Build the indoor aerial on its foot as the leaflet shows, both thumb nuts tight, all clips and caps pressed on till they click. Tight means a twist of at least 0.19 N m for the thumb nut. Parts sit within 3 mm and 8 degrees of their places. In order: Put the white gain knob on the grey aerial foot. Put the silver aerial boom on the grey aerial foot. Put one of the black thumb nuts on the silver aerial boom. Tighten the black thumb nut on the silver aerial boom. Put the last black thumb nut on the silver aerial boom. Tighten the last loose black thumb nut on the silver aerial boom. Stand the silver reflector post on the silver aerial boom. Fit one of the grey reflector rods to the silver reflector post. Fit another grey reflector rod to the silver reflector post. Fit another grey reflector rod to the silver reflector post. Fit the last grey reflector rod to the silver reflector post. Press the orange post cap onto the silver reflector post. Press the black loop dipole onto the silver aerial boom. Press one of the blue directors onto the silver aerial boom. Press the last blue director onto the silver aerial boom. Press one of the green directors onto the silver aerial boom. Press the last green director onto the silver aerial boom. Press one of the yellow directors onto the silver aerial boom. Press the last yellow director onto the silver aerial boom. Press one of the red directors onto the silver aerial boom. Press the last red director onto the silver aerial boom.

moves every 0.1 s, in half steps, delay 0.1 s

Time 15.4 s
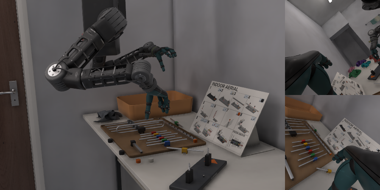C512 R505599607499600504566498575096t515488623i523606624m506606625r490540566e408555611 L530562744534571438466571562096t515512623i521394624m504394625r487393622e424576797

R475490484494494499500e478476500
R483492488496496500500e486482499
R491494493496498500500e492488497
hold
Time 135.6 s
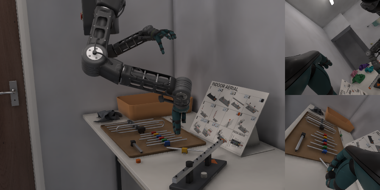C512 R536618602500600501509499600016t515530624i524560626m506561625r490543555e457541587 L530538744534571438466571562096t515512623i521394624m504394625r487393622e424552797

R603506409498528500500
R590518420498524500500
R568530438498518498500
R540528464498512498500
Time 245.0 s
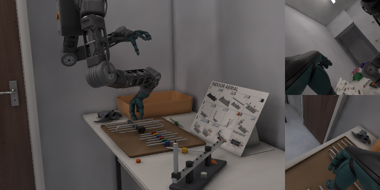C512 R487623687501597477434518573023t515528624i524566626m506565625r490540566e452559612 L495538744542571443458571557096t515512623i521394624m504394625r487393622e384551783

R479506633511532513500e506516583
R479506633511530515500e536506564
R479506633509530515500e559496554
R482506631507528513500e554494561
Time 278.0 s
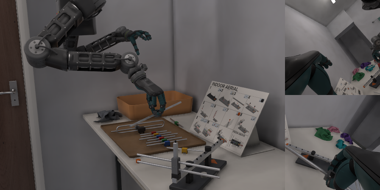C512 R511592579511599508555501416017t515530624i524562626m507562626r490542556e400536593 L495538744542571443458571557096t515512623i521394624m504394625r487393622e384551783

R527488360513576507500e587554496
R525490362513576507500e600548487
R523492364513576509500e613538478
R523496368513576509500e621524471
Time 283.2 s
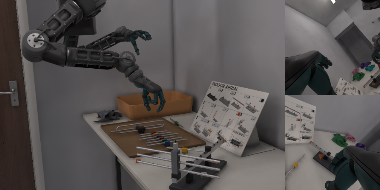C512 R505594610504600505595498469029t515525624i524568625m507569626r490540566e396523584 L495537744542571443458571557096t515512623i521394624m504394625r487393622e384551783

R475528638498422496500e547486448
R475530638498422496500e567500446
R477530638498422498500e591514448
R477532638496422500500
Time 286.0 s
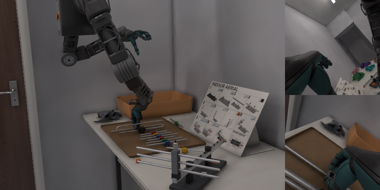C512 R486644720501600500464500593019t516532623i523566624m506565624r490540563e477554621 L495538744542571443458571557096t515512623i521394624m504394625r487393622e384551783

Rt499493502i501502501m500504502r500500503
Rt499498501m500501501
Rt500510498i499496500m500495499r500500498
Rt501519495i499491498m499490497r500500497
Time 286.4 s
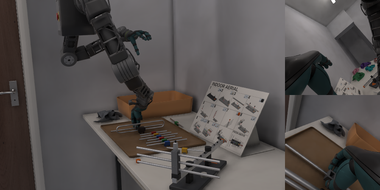C512 R486645720501600500464500593019t515531624i523566625m507565625r490540565e477554621 L495538744542571443458571557096t515512623i521394624m504394625r487393622e384551783

Rt500501500i500495500m500495500r500500501
Rt500502499i500498499m500498499r500500501
Rt501511497i499495498m500495498r500500499
Rt502520493i499493497m499493496r500500497
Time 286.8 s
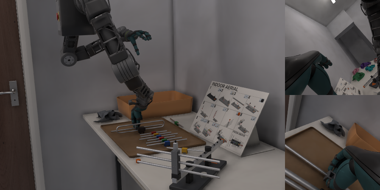C512 R486645720501600500464500593019t515531624i524564625m506564625r490540565e477554621 L495538744542571443458571557096t515512623i521394624m504394625r487393622e384551783

Rt502519494r500500497
Ri499492498m500492497r500500497
Rr500500497
Ri499491498r500500497
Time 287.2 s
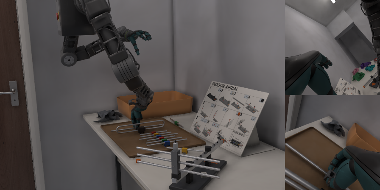C512 R486645720501600500464500593017t515532623i524565625m507564625r490540561e477554621 L495538744542571443458571557096t515512623i521394624m504394625r487393622e384551783

hold
Rr500501497
R500496500
R500480500
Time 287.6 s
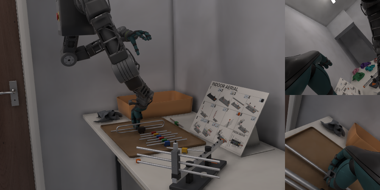C512 R486644720501600500464500593017t515532623i524564625m507564625r490541557e477554621 L495538744542571443458571557096t515512623i521394624m504394625r487393622e384551783

R504458498r500501499
R519434494500502500500
R534416485500508500500
R547404466500526502500
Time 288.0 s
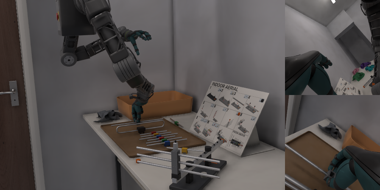C512 R489631718502600501466500594017t515532623i524564625m507564625r490542556e480551614 L495537744542571443458571557096t515512623i521394624m504394625r487393622e384551783

R552400443500546502500
R552404420500560502500
R551414408500566500500
R548426398500570500500
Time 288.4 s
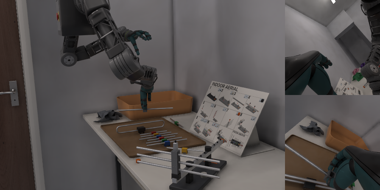C512 R500611703501600500505500600017t515532623i524564625m507564625r490542556e475545594 L495537744542571443458571557096t515512623i521394624m504394625r487393622e384551783

R545434390500574500500
R543444382498576502500
R541450379498574502500
R538456377500574500500
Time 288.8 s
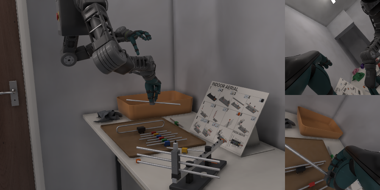C512 R510597676500600500561500580017t515532623i524564625m507564625r490542556e462535575 L495537744542571443458571557096t515512623i521394624m504394625r487393622e384551783

R536462375500574500500
R532468372498576500500e436446450
R532472370498576500500
R530478370498576500500
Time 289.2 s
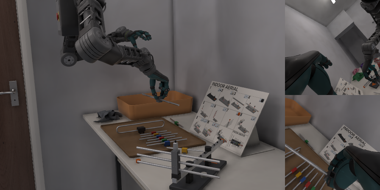C512 R516591653500600501590500543017t515532623i524564625m507564625r490542556e450522564 L495537744542571443458571557096t515512623i521394624m504394625r487393622e384551783

R530480368498574500500
R528482368498576500500
R525484366498576500500
R523488366498576500500
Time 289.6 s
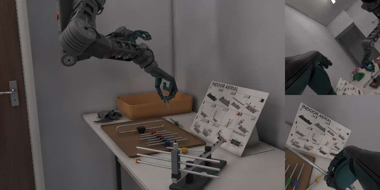C512 R523586622501600501599499484017t515532623i524564625m507564625r490542556e436517561 L495537744542571443458571557096t515512623i521394624m504394625r487393622e384551783

R523490364498576502500e446520519
R521494363498576502500e464524521
R519494363498576502500e476530524
R515498363498576502500e488534525
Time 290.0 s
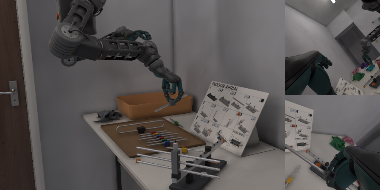C512 R527584598500600501580500440017t515532623i524564625m507564625r490542556e428522565 L495537744542571443458571557096t515512623i521394624m504394625r487393622e384551783

R513500365498576502500e502534522
R511502364498576500500e516536522
R509504366498576500500e526534519
R504506368498576502500e537532516
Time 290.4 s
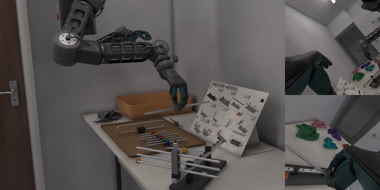C512 R529584570501600501538501407017t515532623i524564625m507564625r490542556e430529570 L495538744542571443458571557096t515512623i521394624m504394625r487393622e384551783

R502508368498576502500e547528514
R496512371500576502500e553524513
R490516374500576502500e557518509
R481522378498576502500e560514508
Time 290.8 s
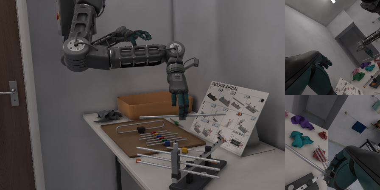C512 R529586541501600501478501403017t515532623i524564625m507564625r490542556e440534572 L495538744542571443458571557096t515512623i521394624m504394625r487393622e384551783

R474526387498572500500e556510507
R464530414500554500500
R459532442500532502500
R469524471
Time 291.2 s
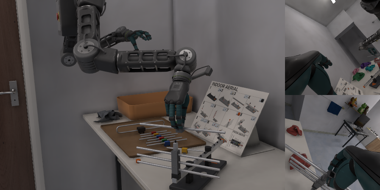C512 R523591526501600501448501415017t515532623i524564625m507564625r490542556e448535573 L495537744542571443458571557096t515512623i521394624m504394625r487393622e384551783

hold
hold
R500502500
R498504500
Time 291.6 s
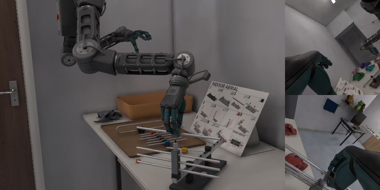C512 R521592524500600501447501415017t515532623i524564625m507564625r490542556e447535573 L495538744542571443458571557096t515512623i521394624m504394625r487393622e384551783

R498516502498498502500
R500528504
R500526504498498502500
R500516500
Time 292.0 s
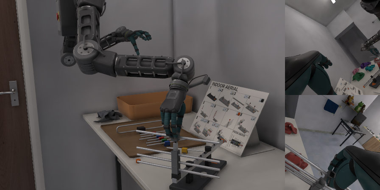C512 R521597525499600499448499415017t515532623i524564625m507564625r490542556e447536574 L495537744542571443458571557096t515512623i521394624m504394625r487393622e384551783

R500514498
R500516500
R500512500
hold
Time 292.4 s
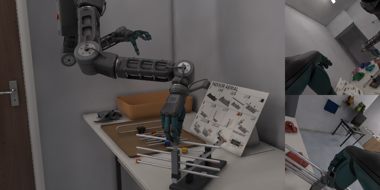C512 R521599525499600499448499415017t515532623i524564625m507564625r490542556e448537575 L495538744542571443458571557096t515512623i521394624m504394625r487393622e384551783

R500500500
hold
R500502500
R500518500
R500530500
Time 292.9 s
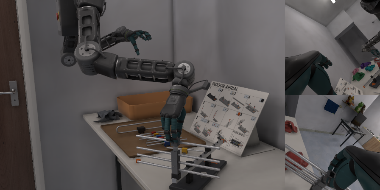C512 R521602525499600499448499414017t515532623i524564625m507564625r490542556e448537575 L495538744542571443458571557096t515512623i521394624m504394625r487393622e384551783

R498526500
R500508500
hold
hold
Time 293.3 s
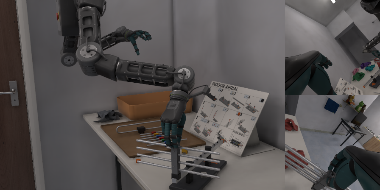C512 R521604525499600499448499415017t515532623i524564625m507564625r490542556e449538576 L495538744542571443458571557096t515512623i521394624m504394625r487393622e384551783

Rt502513496i499493498m499493497r500501500
R500496500t501504499i500498499m500498499
R498478502t500499500i500501500m500501500r500499500
R495460512500498500500t500497500i500503500m500503500r500499500e479488488
R482458546500480500500t500497500i500503500m500503500
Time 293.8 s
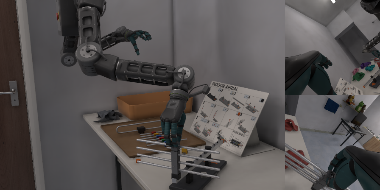C512 R521601525499600499448499414020t516531624i524566625m507566625r490542556e447537575 L495537744542571443458571557096t515512623i521394624m504394625r487393622e384551783

R466470585502462500500
R451492616502452500500
R448510624502450500500t500498500r500499503e394488512
R446524625502450500500t499497500m500501500r500499505e405480511
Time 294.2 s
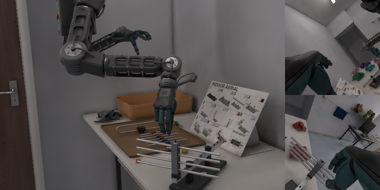C512 R513596543500600499473499404025t516528624i524569625m507568625r490542556e427536576 L495538744542571443458571557096t515512623i521394624m504394625r487393622e384551783

R446532625504452500500r500499507e416476512
R448542626504452500500r500499506e428476513
R448548622502454500500e443478513
R449554618502454500500r500500502e455480510
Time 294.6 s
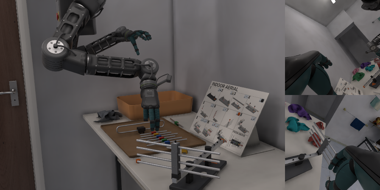C512 R502603569500600499508499400028t515526624i524569625m507569625r490540564e411531579 L495537744542571443458571557096t515512623i521394624m504394625r487393622e384551783

R451562614504456500500e467486509
R454572606504458500500r500500501e479496512
R456580600502460498500e489506515
R459594591502462498500e498518518
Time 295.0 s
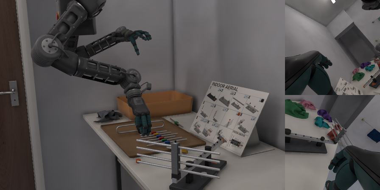C512 R493617592500600500539500408028t515525624i524569625m507569625r490540566e406530581 L495537744542571443458571557096t515512623i521394624m504394625r487393622e384551783

R467602575502466500500e506530525
R479594548502476500500e512534527
R487576527502488500500e514530525
R495544510e509518515
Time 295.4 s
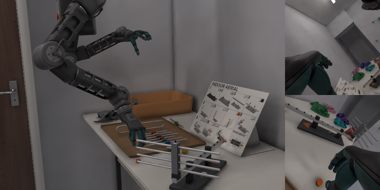C512 R487637606500600500557500418028t515525624i524568625m507569625r490540566e408537587 L495537744542571443458571557096t515512623i521394624m504394625r487393622e384551783

Re504506504
hold
hold
R506514497498500500500
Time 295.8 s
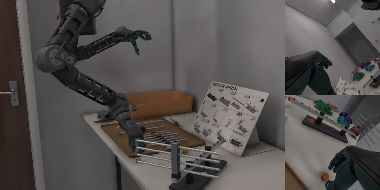C512 R486640607500600501558501418028t515525624i524568625m507569625r490540566e409537587 L495538744542571443458571557096t515512623i521394624m504394625r487393622e384551783

R511528493
R511540495
R504542496
R500528498
